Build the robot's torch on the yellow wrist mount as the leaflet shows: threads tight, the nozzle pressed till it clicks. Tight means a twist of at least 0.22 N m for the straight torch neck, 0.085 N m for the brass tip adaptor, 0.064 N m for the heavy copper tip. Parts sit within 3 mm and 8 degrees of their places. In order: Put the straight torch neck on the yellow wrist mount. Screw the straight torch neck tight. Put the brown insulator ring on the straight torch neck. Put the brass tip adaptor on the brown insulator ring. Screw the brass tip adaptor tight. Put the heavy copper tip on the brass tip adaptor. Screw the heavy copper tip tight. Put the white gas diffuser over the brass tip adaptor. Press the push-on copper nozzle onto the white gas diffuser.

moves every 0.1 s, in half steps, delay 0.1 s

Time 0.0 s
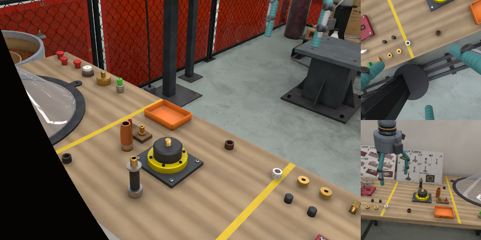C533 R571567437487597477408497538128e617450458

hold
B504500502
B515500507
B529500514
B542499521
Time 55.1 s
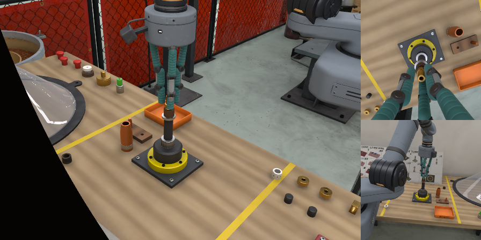C533 R497594413500600499403501526021e544498442

R501500498498394499500
R500500500498394499500
R500500500498394499500
R500500500498396499500
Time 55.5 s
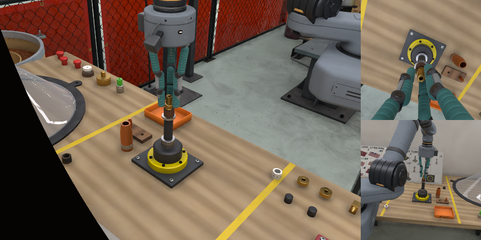C533 R497594413501600499413501450021e544499442

R500500500498396499500
R500500500500394500500
R500500500500394500500
R500500500498394499500
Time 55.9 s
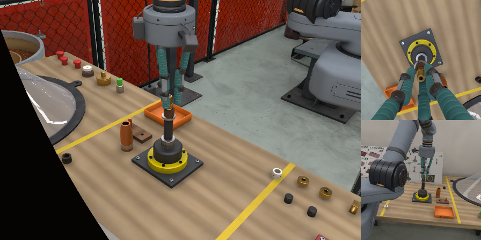C533 R497594413501600500474501403021e543499441

R500500500498394499500
R500500500498394499500
R500500500500394500500
R499500502500396500500
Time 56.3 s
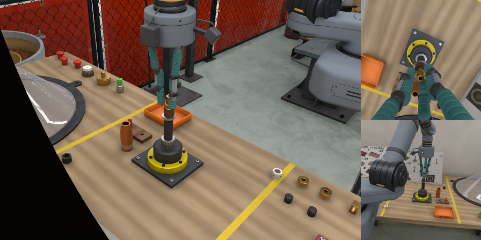C533 R497594413501600500550500414021e544499441

R499500502500396500500
R500500500500394500500
R500500500500394500500
R500500500498394499500
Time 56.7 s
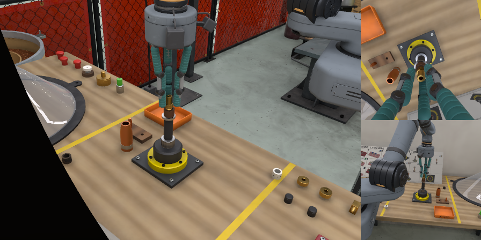C533 R497594413500600501597501474021e544499441

R500500500498394499500
R500500500500394500500
R500500500500394500500
R500500500500396500500
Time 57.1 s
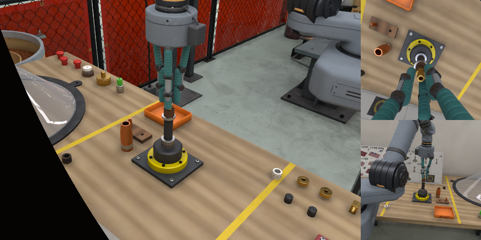C533 R497594413499600500586501550021e545499442

R500500500500396500500
R500500500500394500500
R499500498500400500500
R499500498500438500500
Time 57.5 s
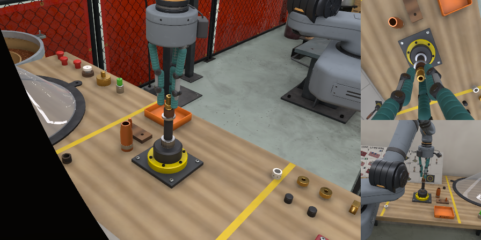C533 R497594413499600500526500597021e545499442

R500500500500478500500
hold
R502500501500500500479
R500500500
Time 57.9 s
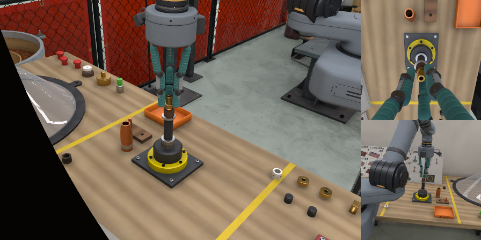C533 R497594413499600500498500600021e545499442

hold
hold
hold
hold
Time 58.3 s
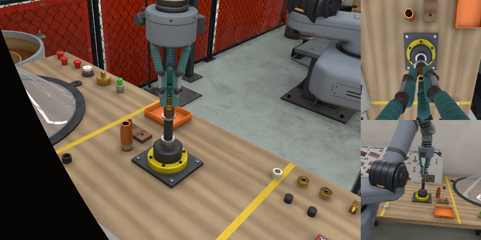C533 R497593413499600500498500600013e545499442

R500500500500508500500
R500500500500548500500e501506504
R500500500500588500500
R500500500500608500500
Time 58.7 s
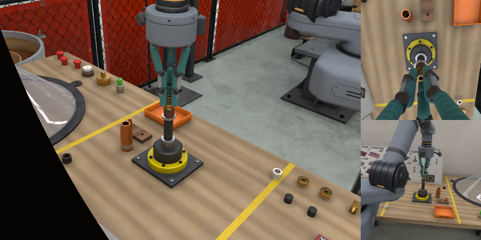C533 R497593413499600500513500599012e545500443

R500500500500612500500
R500500500502614501500
R500500500502612501500
R500500500500612500500
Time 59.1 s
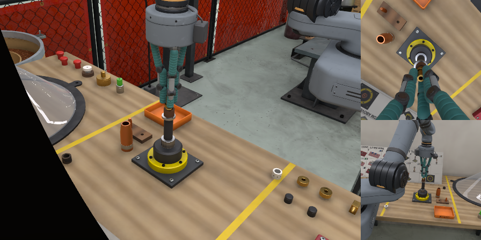C533 R497594413499600501581501559012e544500442

R500500500500612500500
R500500500500614500500
R500500500502614501500
R500500500502612499500
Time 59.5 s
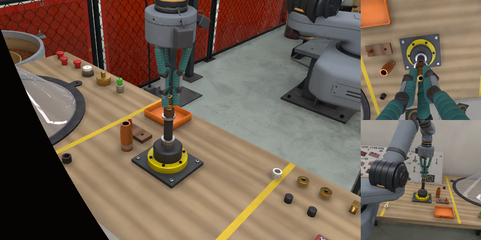C533 R497594413500600501598501479012e544500442

R500500500500612500500
R500500500500612500500
R500500500500612500500
R500500500502614501500
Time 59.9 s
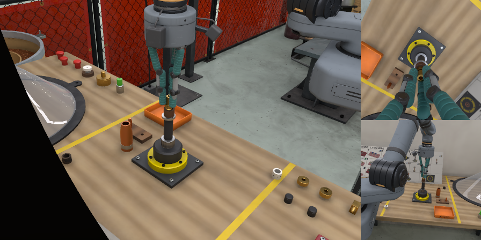C533 R497594413501600500550500414012e544499441

R500500500502614501500e499504502
R500500500500612500500
R500500500500612500500
R501500498502612499500
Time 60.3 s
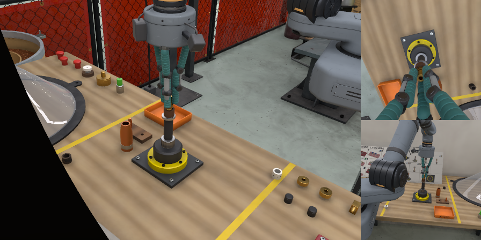C533 R497594413501600500469500405012e544500442

R501500498502612499500
R501500498500614500500
R500500500500614500500
R501500498500612500500
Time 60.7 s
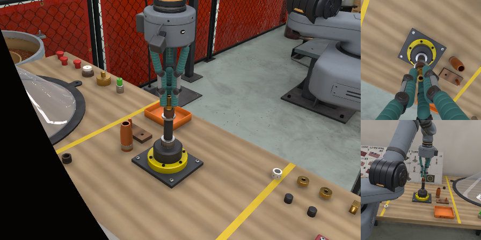C533 R497594413501600499409500459012e544499442

R501500498502612501500
R501500498502612501500
R500500500500612500500
R500500500500614500500
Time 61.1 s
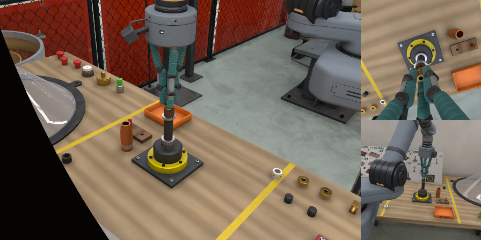C533 R497594413500600499408500540012e544498441

R500500500500606500500
R500500500500566500500e499506504
R500500500501524498500
hold
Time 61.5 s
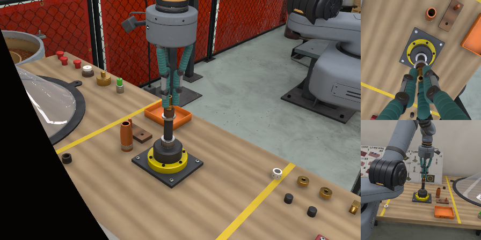C533 R497594413499600499456500590012e545498442

R501500498500500500500
hold
hold
hold
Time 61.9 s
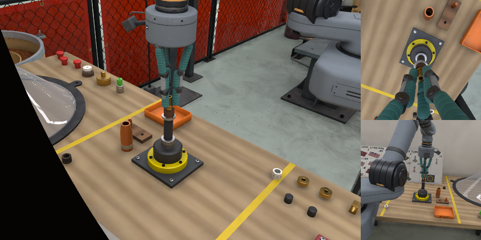C533 R497594413499600499457500590012e544498442

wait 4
R501500498500500500514
R501500498500500500509
hold
hold
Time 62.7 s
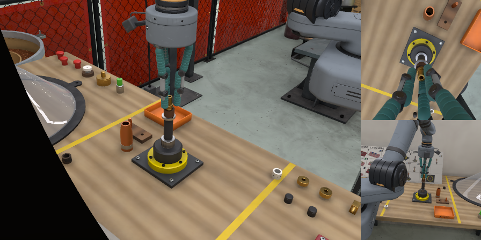C533 R497594413499600499457500590021e544498442

R498500501500476500500
R500500500500430500500
R500500500500398500500
R500500500498388499500
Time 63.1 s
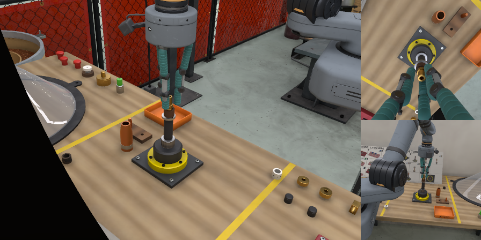C533 R497594413499600499430500571021e544498442

R499500502498388499500
R499502502498388499500
R500500500500388500500
R500500500500388500500
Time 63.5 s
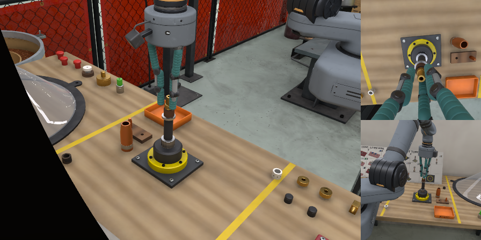C533 R497594413501600499400500496021e544499442

R501500498498388499500
R500500500498388499500
R498500499498388499500
R498500499500386500500
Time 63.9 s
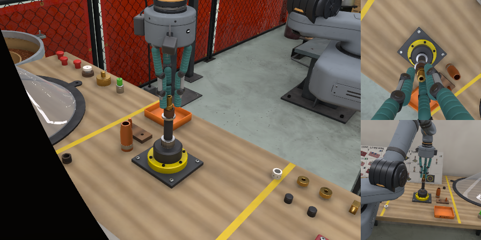C533 R497594413501600500436500424021e544499442

R500500500500386500500
R502500501498388499500
R499500502498388499500
R500500500498388499500
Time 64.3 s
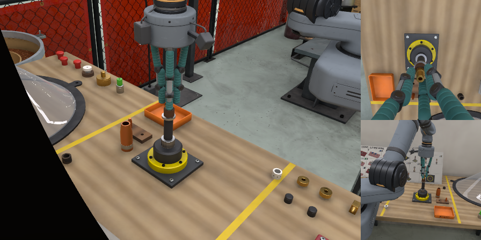C533 R497594413501600500514500401021e544500441

R500500500500388500500
R500500500500388500500
R500500500500388500500
R500500500500388500500
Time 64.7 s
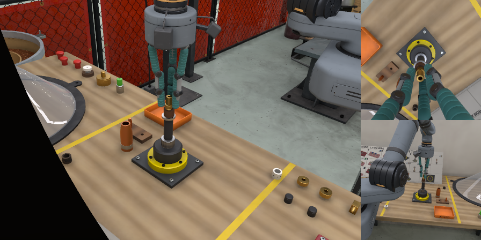C533 R497594413500600501583500444021e544500441

R500500500500388500500
R500500500501388498500
R500500500501386498500
R500500500498386499500
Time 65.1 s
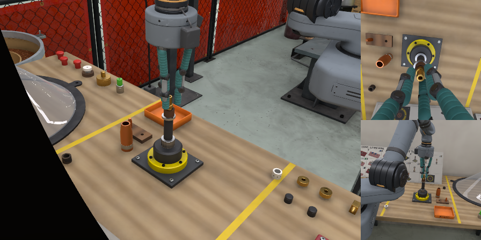C533 R497594413500600501597500523021e544499441

R500500500498388499500
R500500500500388500500
R500500500500388500500
R500500500500388500500
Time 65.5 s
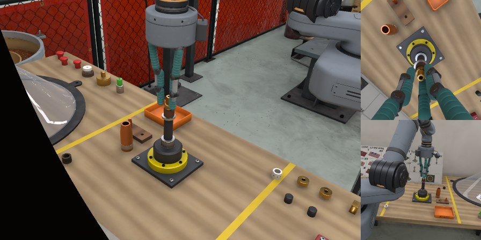C533 R497594413499600500547500588021e544499442

R500500500498412499500
R500500500498456499500
R500500500500490500500
hold
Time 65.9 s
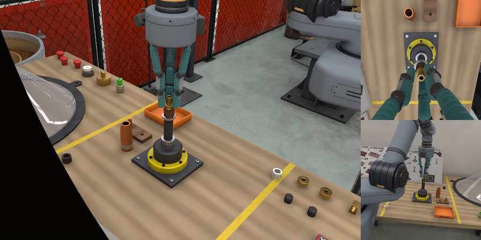C533 R497594413499600499499501600021e544499442

R500500500500502500478
R500500500500500500500
hold
hold
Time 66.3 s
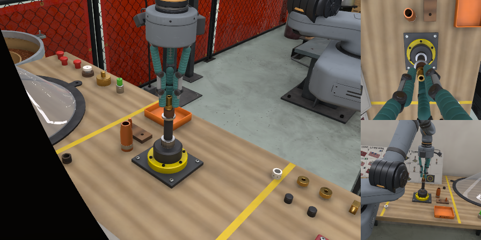C533 R497594413499600500499500600014e544499442

hold
hold
R501500498500526500500
R501500498500570500500e499506502
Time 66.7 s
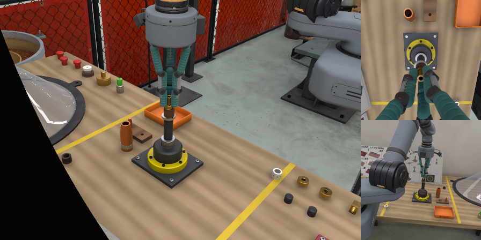C533 R497594413499600500501500600012e544499442

R501500498500600500500
R501500498500612500500
R501500498502612501500
R501500498502612501500
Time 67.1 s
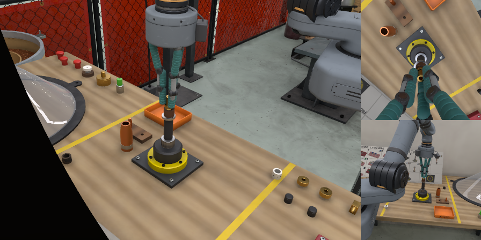C533 R497594413499600500568500574012e544500442

R501500498500612500500
R501500498500614500500
R501500498502614501500
R501500498500612500500
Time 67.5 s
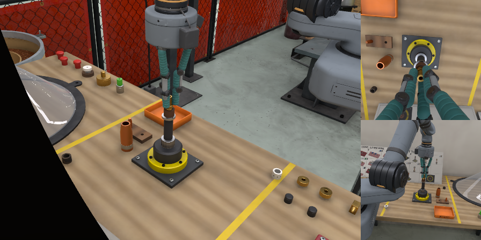C533 R497594413500600501600500499012e544500442

R501500498500612500500
R501500498500612500500
R501500498500612500500
R501500498501612498500
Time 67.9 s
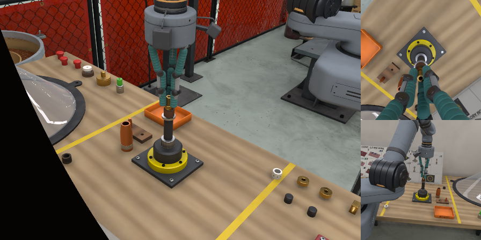C533 R497594413500600501567500425012e544500441

R501500498501614498500
R501500498502614501500e499504502
R501500498502612501500
R501500498500612500500
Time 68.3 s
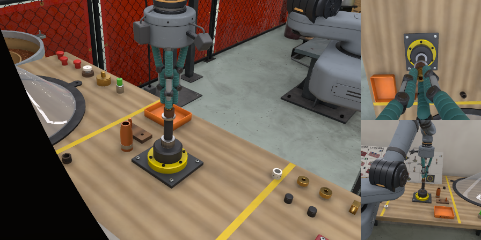C533 R497594413501600501489501401012e543500441

R501500498500614500500
R501500498500614500500
R501500498500612500500
R501500498500612500500
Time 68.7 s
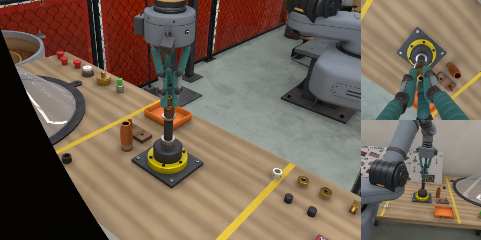C533 R497594413501600499419500442012e544499442

R501500498502612501500
R501500498502612499500
R501500498500612500500
R501500498500612500500
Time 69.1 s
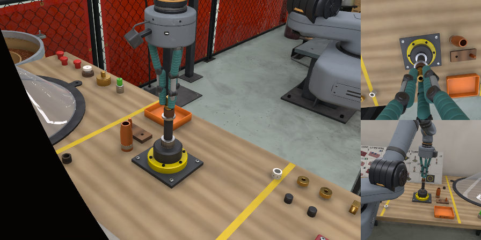C533 R497594413500600499402500521012e544499442

R501500498500614500500
R501500498500614500500
R501500498500588500514
R501500498501542498509
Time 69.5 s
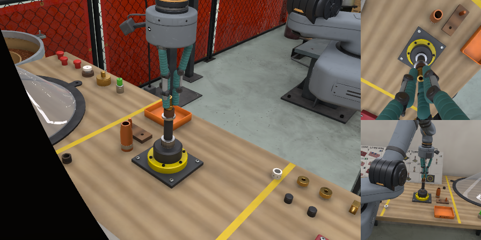C533 R497594413499600499449500586012e544497441

hold
R500500500500500500500
R499500502500478500500
R499500502500440500500
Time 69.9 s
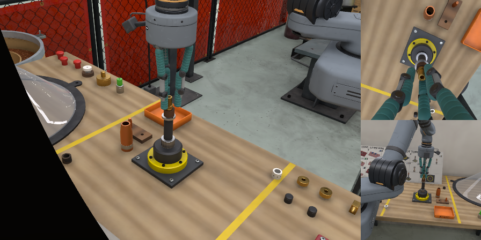C533 R497594412499600499456500590021e544497441

R498500501500412500500e500508506
R500500500500402500500
R502502501498402499500
R500502500498402499500
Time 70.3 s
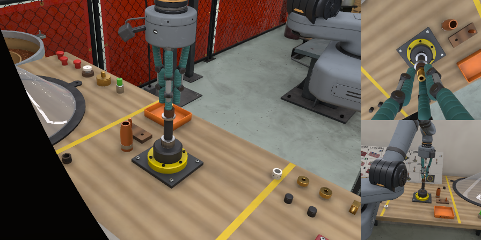C533 R497594413500600499411500547021e544499441

R498500499498400499500
R500500500500400500500
R500500500500402500500
R500500500498402499500
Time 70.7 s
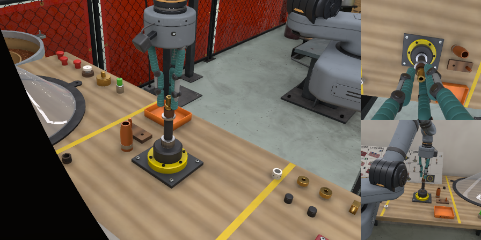C533 R497594413501600500403500475021e544499441

R500500500498402499500
R500500500498402499500
R500500500500424500500
R498500499500462500500
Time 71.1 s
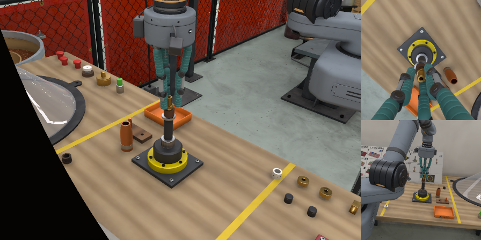C533 R497594413501600500443500418021e543499441

hold
R500500500
R500500500500502500479
hold
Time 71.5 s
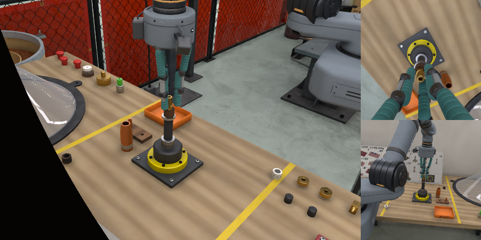C533 R497594413501600500451501413021e543500441

hold
hold
hold
hold
